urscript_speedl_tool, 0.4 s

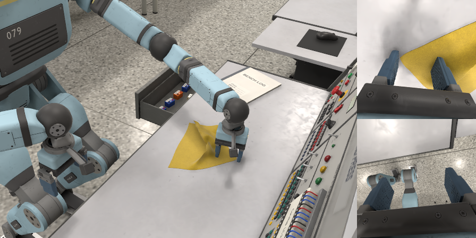R -254 698 659, 0 100 0, -50 0 -86, 94. L 193 848 917, -1 100 0, -96 -1 27, 60. Camera 1021, 2 61 79, 100 -3 0

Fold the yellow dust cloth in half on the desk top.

speedl(in_tool([0.000, 0.000, 0.000, 0.00, 0.00, 0.00]), a=5) # right
rq_move(0) # right
speedl(in_tool([-0.001, 0.022, 0.000, 0.01, 0.01, 0.00]), a=5) # left
rq_move(145) # left
